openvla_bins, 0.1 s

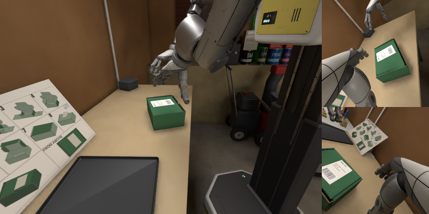R 11 -194 921, -13 94 33, -86 6 -51, 104, tips 9 -10 133, 25 113 135, 6 112 135, -11 113 131. L 50 -41 575, 1 90 44, 46 38 -80, 104, tips 6 39 115, 24 -148 108, 5 -150 106, -17 -148 108. Camera 1263, -4 -90 -43

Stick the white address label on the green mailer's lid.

128 128 128 128 128 128 255 128 128 128 128 128 128 128 128 128 128 128 128 130 125 122 130 125 128 254 128 128 128 128 128 128 128 128 128 128 128 128
